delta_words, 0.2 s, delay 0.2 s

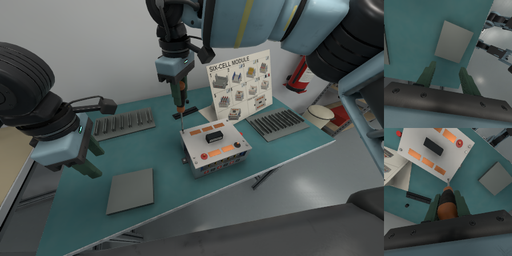R -34 222 330, 3 100 -1, -41 0 -91, 29. L -232 284 152, 0 100 -1, 35 -1 -94, 52. Base. Head -9 47. Camera 477, 0 73 68, 100 0 0

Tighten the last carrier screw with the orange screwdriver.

R down 1 away 3 tipnear 1 ccw 53 close 29 L right 0 B500500500
